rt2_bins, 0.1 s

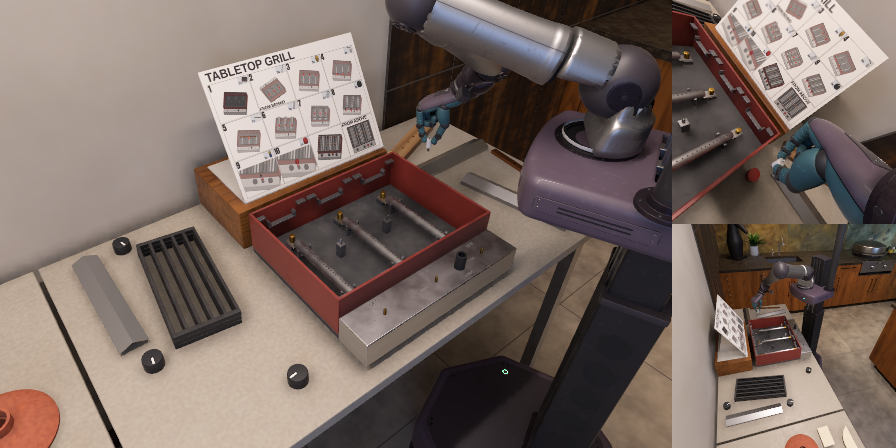R 420 -168 192, 0 1 -100, 100 3 0, 1, tips 15 34 124, 16 57 126, 7 44 67, -10 41 60, -21 41 54. Base. Camera 57 907 833, 39 -67 -64, -86 -51 1

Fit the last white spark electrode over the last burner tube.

0 123 138 128 127 129 140 254 128 128 128 128 128 128 128 128 128 128 128 128 128 128 128 128 128 128
